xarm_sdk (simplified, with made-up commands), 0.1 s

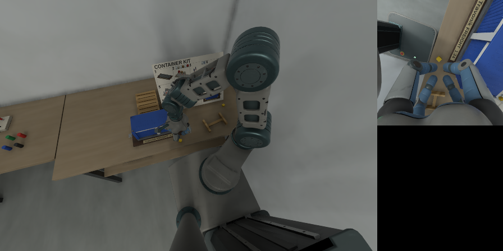R 319 102 117, 0 -1 -100, 90 -44 0, 26, tips 0 -22 158, 22 0 158, 0 23 158, -23 0 158. Base. Head -17 62. Camera 2 144 785, 45 -14 -88, -29 -96 0
arm.set_servo_cartesian([319.3, 101.7, 116.8, -180.0, 0.4, 64.1])
arm.set_gripper_position(138)
arm.move_thumb(0.0, -22.1, 157.7)
arm.move_index(22.5, 0.0, 157.5)
arm.move_middle(0.0, 22.9, 157.7)
arm.move_ring(-23.1, 0.0, 157.6)
base.move(0.0, 0.0, 0.0)
head.move(-16.9, 61.9)

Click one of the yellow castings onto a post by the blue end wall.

arm.set_servo_cartesian([317.1, 100.0, 100.6, -179.9, 0.1, 62.7])
arm.set_gripper_position(136)
arm.move_thumb(0.0, -22.2, 157.8)
arm.move_index(22.4, 0.0, 157.7)
arm.move_middle(0.0, 22.7, 157.0)
arm.move_ring(-23.3, 0.0, 157.0)
base.move(-0.1, 0.0, 0.0)
